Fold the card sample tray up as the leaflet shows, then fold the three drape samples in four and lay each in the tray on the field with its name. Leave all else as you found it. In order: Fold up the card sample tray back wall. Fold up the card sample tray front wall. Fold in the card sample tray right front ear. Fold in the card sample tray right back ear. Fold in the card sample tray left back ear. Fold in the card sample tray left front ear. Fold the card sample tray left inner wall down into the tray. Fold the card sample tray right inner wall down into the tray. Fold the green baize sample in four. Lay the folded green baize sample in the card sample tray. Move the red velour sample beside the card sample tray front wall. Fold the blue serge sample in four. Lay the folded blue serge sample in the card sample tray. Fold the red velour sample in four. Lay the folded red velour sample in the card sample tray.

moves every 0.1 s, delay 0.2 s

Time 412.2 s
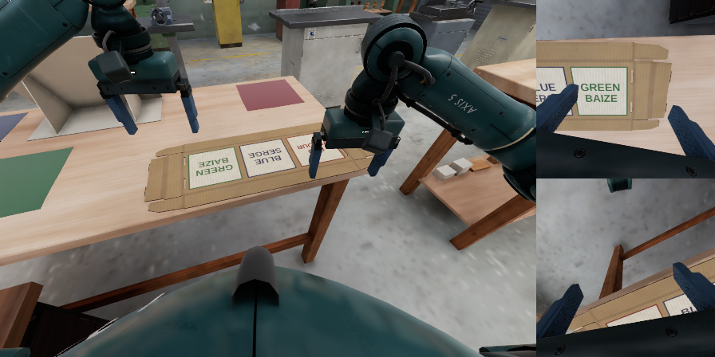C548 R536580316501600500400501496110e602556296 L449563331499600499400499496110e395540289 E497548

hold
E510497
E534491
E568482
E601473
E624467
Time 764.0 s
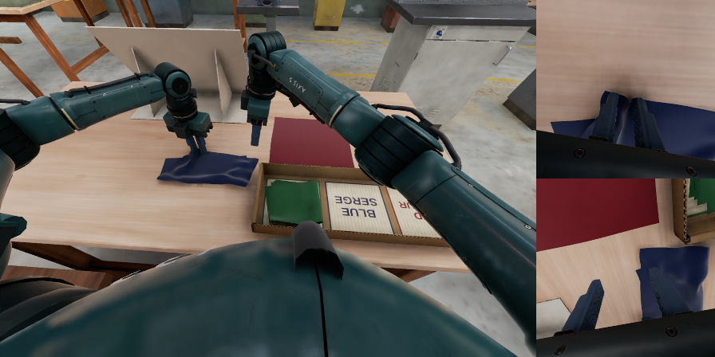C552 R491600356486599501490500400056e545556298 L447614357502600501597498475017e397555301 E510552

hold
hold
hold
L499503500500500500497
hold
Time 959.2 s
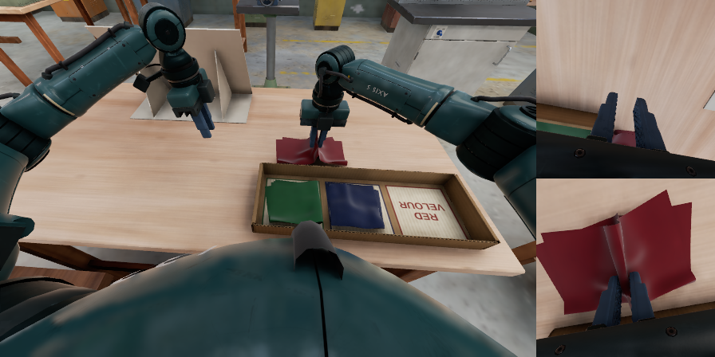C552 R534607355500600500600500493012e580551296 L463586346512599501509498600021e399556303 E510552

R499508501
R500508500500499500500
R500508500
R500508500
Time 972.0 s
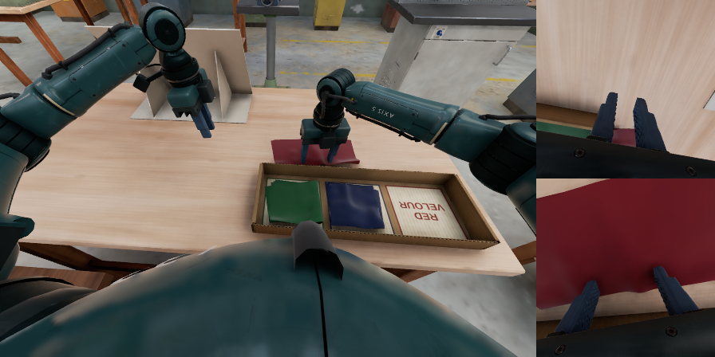C552 R535615347499600500600501505067e587555293 L463586346512599501509498600021e399556303 E510552

R500500500500500500497
hold
R500500500500500500490
R500501500
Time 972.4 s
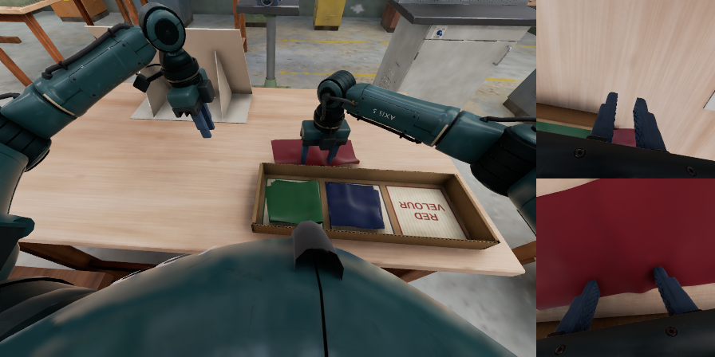C552 R535615347499600500600501504064e587555293 L463586346512599501509498600021e399556303 E510552

R500503500500500500510
R500504500
R500504500
R500505500
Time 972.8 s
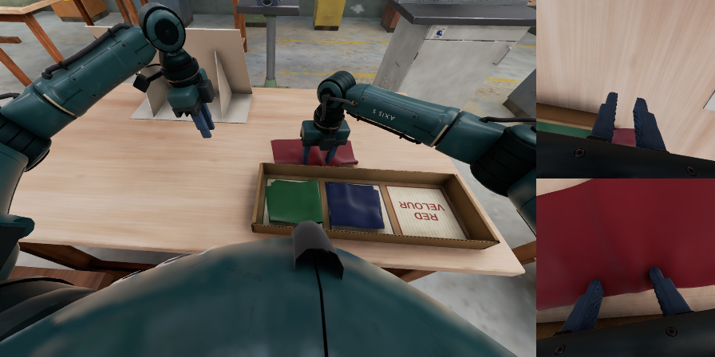C552 R535615347499600501600501504062e587556293 L463586346512599501509498600021e399556303 E510552

hold
hold
R501504499499500500497
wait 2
R500504500500500500497
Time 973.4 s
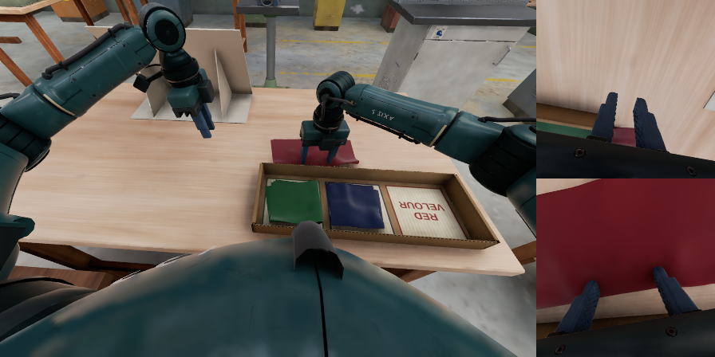C552 R535615347499600500600501504063e587556293 L463587346512599501509498600021e399556303 E510552

hold
R500504500500500500497
hold
R500504499500500500497
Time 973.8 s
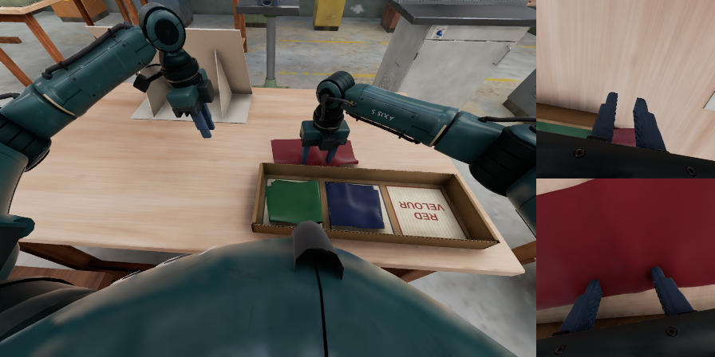C552 R535615348499600501600501504058e587556293 L463586346512599501509498600021e399556303 E510552

hold
R500504499499500500497
hold
R500504500499500500497
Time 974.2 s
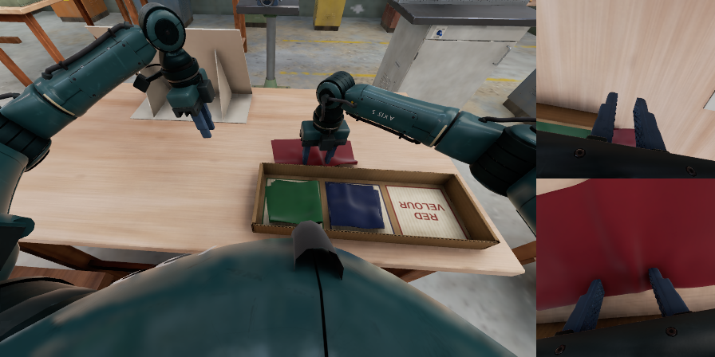C552 R535615348499600501600501504053e587556293 L463586346512599501509498600021e399556303 E510552

hold
R501504500500500500497
hold
R501504499500500500497
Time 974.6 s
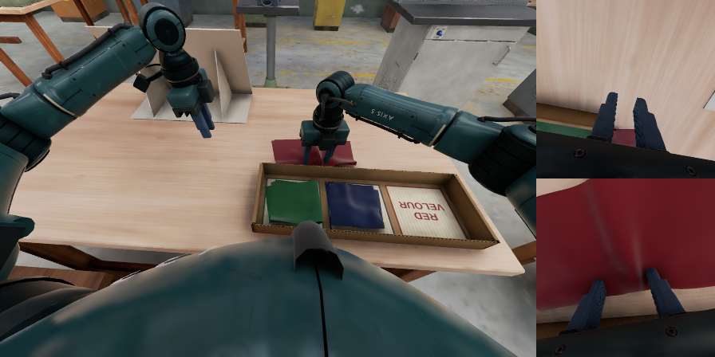C552 R535615348499600500600501504048e587556293 L463586346512599501509498600021e399556303 E510552

hold
R500504499499500500497
hold
R500504499499500500497
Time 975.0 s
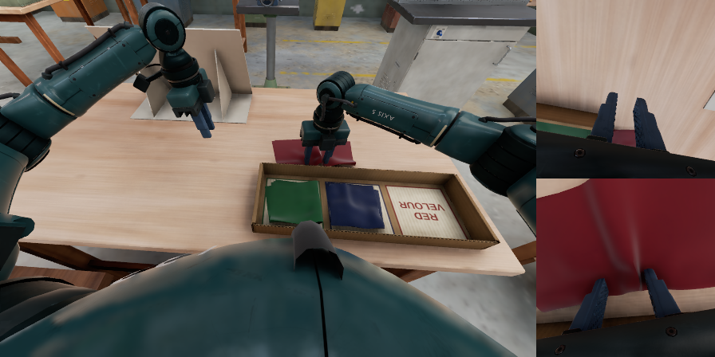C552 R535615348499600501600501504043e587556293 L463586346512599501509498600021e399556303 E510552

hold
R500505500500500500497
R500504500
hold
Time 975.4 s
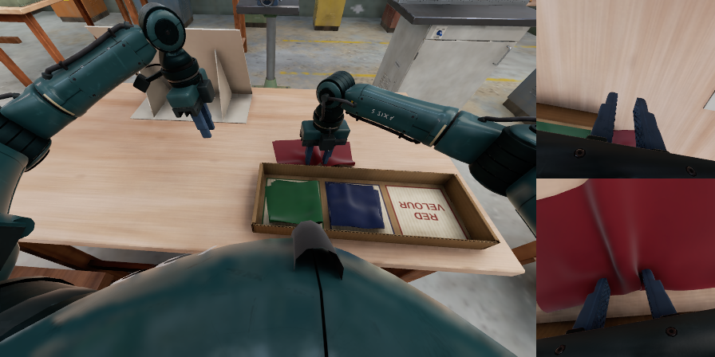C552 R535615348499600500600501504038e587556293 L463586346512599501509498600021e399556303 E510552

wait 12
R500505499500500500497
hold
R500504499499500500497
hold
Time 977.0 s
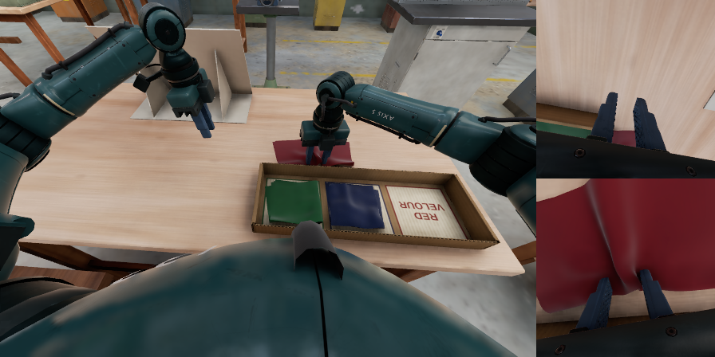C552 R535615348499600501600501505035e587556293 L463586346512599501509498600021e399556303 E510552

R501504500499500500497
hold
R500504500500500500497
hold
